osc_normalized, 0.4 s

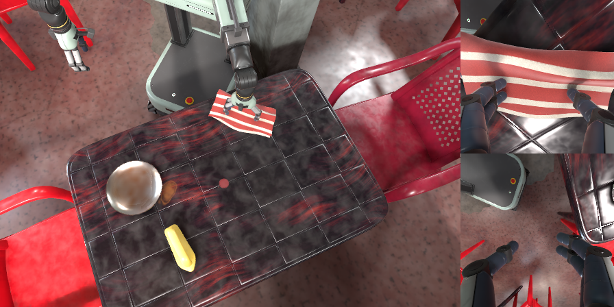R 515 -105 960, 0 0 -100, 89 45 0, 60, tips 0 -39 146, 12 38 147, -12 38 147. L 398 422 737, 0 -1 -100, -7 100 -1, 97, tips 0 57 145, 12 -57 147, -12 -57 147. Camera 939 591 1860, -31 -13 -94, -38 92 0

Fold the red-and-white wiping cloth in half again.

[0.000, 0.000, 0.000, 0.000, 0.000, 0.000, 0.04, 0.000, 0.000, 0.000, 0.000, 0.000, 0.000, 0.000, 0.000, 0.000, 0.000, 0.000, 0.000, 0.000, 0.000, 0.000, 0.25, 0.000, -0.095, -0.008, 0.000, 0.081, -0.007, 0.000, 0.076, -0.004]
